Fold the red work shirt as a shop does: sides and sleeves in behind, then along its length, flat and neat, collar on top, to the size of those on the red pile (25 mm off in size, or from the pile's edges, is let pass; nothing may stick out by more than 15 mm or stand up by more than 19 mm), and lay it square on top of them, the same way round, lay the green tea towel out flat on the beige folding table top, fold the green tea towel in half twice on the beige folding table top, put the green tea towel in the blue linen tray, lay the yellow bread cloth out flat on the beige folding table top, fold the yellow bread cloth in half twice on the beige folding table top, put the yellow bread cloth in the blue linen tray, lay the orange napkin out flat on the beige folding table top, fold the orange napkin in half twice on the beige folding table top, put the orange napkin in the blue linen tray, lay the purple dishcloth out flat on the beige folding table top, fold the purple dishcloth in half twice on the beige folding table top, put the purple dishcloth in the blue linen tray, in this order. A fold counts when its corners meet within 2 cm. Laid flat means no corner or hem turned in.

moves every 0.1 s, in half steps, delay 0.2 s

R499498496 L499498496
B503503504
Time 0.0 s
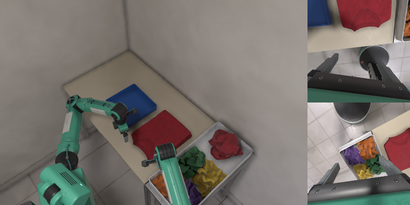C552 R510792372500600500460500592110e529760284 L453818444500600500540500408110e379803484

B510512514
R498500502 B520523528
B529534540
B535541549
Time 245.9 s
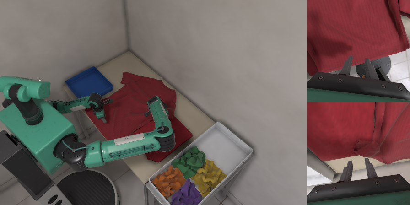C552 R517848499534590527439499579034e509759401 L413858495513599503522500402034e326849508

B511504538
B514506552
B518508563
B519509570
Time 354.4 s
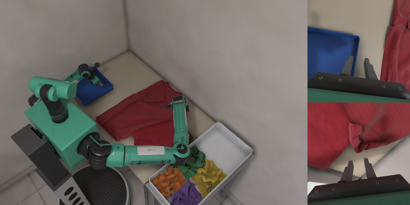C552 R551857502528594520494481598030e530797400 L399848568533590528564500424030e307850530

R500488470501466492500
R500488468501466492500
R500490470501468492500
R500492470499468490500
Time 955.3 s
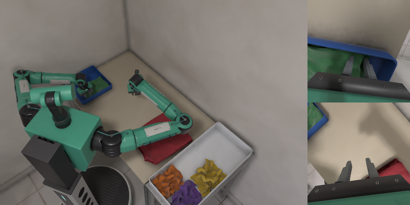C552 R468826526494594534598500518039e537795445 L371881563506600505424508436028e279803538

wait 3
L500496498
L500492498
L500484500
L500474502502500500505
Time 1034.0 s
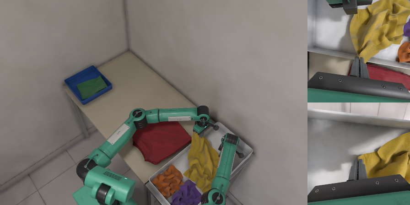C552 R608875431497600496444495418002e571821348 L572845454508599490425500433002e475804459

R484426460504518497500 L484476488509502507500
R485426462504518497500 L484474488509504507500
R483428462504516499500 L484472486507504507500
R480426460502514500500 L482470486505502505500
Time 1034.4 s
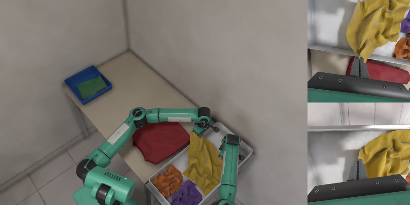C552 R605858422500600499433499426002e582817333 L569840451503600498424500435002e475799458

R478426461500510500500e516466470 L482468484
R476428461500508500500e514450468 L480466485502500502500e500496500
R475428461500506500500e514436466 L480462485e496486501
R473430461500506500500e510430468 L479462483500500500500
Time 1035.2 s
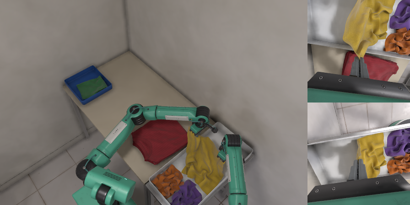C552 R596831407500600500425500434002e588799318 L562827445500600500424500435002e472793459

R490476487e497474492 L491486495
R495488495 L495492497
hold
R498498498
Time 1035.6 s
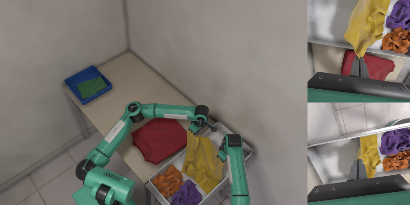C552 R594824403500600500423500436002e588790313 L560823444500600500424500435002e470788460

hold
L496498499
R496494499 L496494499
R498486498e499490506 L498486498e504486497
R498478500e499480506 L498478498e503476495
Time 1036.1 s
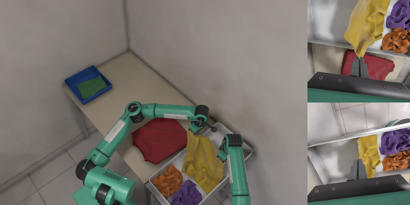C552 R594824403500600500423500436002e588789312 L560823444500600500424500435002e470788460

R498468498e499470506 L498468498e504468497
R496462499e499466506 L496462499e504466497
R498452498e497458508 L498450498e506458497
R498446498e497456508 L498446498e505456495
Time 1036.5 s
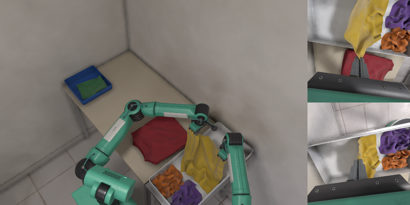C552 R594820403500600500423500436002e588785312 L560819444500600500424500435002e470784460

R498444500e497454508 L498444498e507456495
R498450500e497456508 L498450498e506458497
R498454498e499458508 L498454500e506458497
R498456498e499460506 L498456500e504458497
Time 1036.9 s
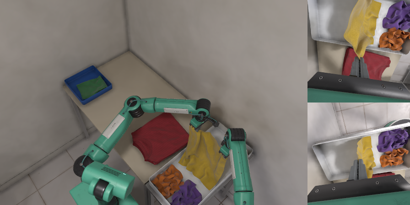C552 R594808403500600500423500436002e587772313 L560807444500600500424500435002e470771459

R498454498e499458506 L498454498e504458497
R498452498e499458506 L496452499e504458497
R496454499e499458506 L496454499e504460497
R496458499e499462508 L496458499e506462497
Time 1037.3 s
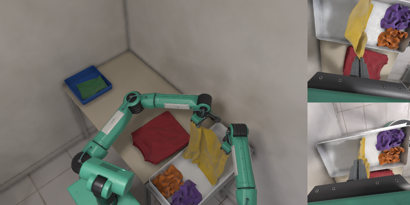C552 R594799403500600500423500436002e587763313 L560798444500600500424500435002e470762459

R498456500e499462508 L498458498e506462497
R498456500e499460508 L498456500e506460497
R498456498e499458506 L498454498e506458497
R498454498e499456506 L498452498e506458497
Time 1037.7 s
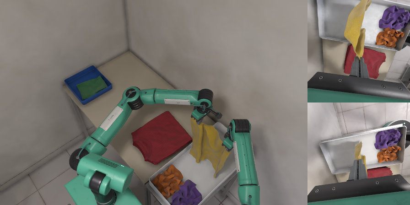C552 R594791403500600500423500436002e587757313 L560790444500600500424500435002e470755459

R498450498e499454506 L498450498e506456497
R496450499e499456508 L498452498e506456497
R496450499e499456508 L496450499e506454497
R498452498e499456506 L496452499e506456497
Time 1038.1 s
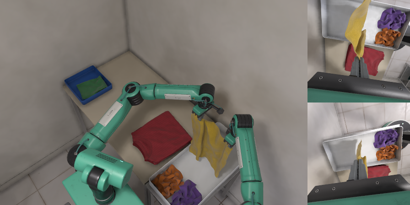C552 R594780403500600500423500436002e588745313 L560779444500600500424500435002e470743459

R498452498e497454506 L498452500e506456497
R498454498e499458506 L498456498e506458497
R498452498e499458508 L498452498e506458497
R498452498e499456508 L496452499e506458497
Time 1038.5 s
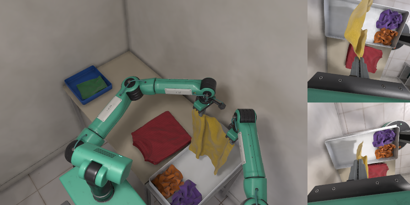C552 R594772403500600500423500436002e588737312 L560771444500600500424500435002e470736459

R496452499e497456508 L496452499e506456497
R496454499e497458508 L496456499e506458497
R498458498e499460508 L498458498e506462497
R498464498e499464506 L498464498e506464499
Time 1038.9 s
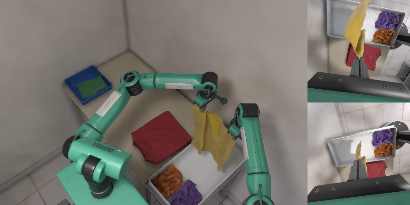C552 R594761403500600500423500436002e588725312 L560760444500600500424500435002e470724459

R498474498e499472506 L498472498e506472499
R498484498 L498484498
R498492498 L498492498
hold
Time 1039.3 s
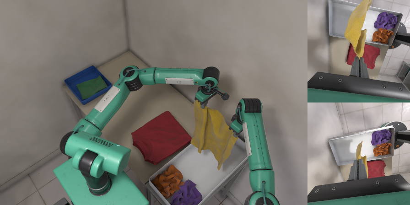C552 R594755403500600500423500436002e588720312 L560754444500600500424500435002e470718460

hold
L496496499
R496496499
hold
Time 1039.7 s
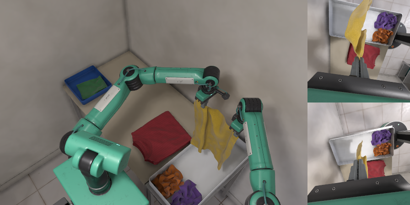C552 R594754403500600500423500436002e588719312 L560753444500600500424500435002e470718460

hold
hold
hold
hold
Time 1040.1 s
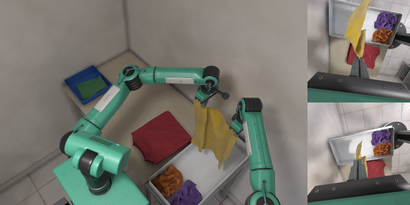C552 R594754403500600500423500436002e588719312 L560753444500600500424500435002e470718460

hold
hold
hold
hold
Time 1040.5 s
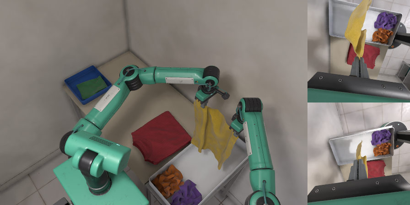C552 R594754403500600500423500436002e588719312 L560753444500600500424500435002e470718460

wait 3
B500506502
B501517505
B502532509
B502544514
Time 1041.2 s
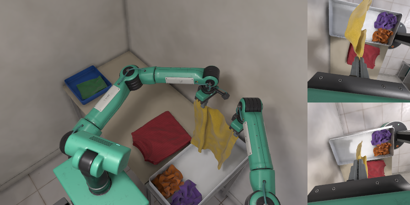C552 R593754404499600500424500435002e586719315 L559753445499600500424500435002e467718462

B502554518
B503560520
B503564520
B503564520
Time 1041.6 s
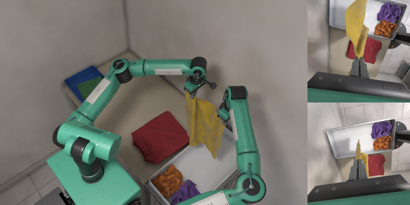C552 R580754423500600500426500433002e577719333 L545753463500600500426500432002e453718475

B502562520
B502554517
B502545515
B502533511
